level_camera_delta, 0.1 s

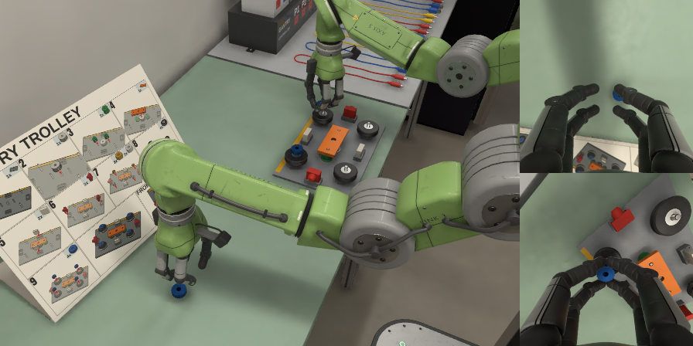R 161 718 1000, 0 100 0, 46 0 -89, 0, tips 19 -8 146, 18 7 146, -18 7 146, -18 -9 146. L -127 732 511, 1 100 0, -43 1 -90, 20, tips 19 18 147, 18 -18 146, -18 -18 147, -18 18 146. Base. Camera 785, 0 69 72, 100 0 0

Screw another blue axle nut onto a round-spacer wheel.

R500500500t500501499i500499499m500499500r500501500 L482501483500500501501i500499500m500500500r500500500 B500500500
